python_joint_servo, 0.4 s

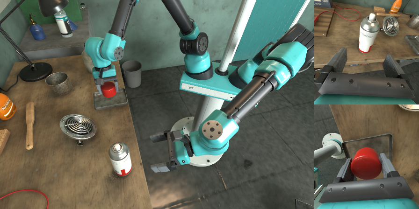R joints 22 19 109 -15 40 -47, 499 -518 84, 14 11 -98, 56 -83 -1, 65. L joints -23 59 66 70 33 -105, 748 -201 114, 34 -87 -37, -93 -36 0, 94. Camera 1005 -126 638, -65 -19 -74, -32 95 3
right.servo_j([0.391, 0.332, 1.909, -0.261, 0.698, -0.829])
right.gripper.move(0.065)
left.servo_j([-0.396, 1.038, 1.154, 1.218, 0.570, -1.838])
left.gripper.move(0.094)

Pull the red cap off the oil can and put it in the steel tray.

right.servo_j([0.411, 0.353, 1.936, -0.275, 0.646, -0.829])
right.gripper.move(0.045)
